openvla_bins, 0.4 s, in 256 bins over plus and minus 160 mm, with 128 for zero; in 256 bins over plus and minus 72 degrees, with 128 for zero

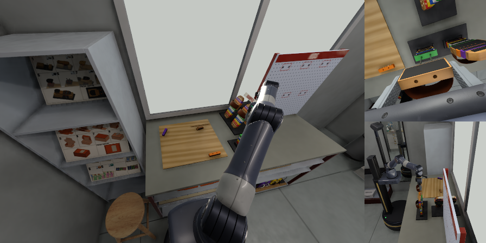R 479 -22 819, 0 73 68, 98 -14 15, 95. Base. Head -12 43. Camera 843, 0 -73 -68

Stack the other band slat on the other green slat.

128 140 130 128 127 127 195 128 128 128 128 128
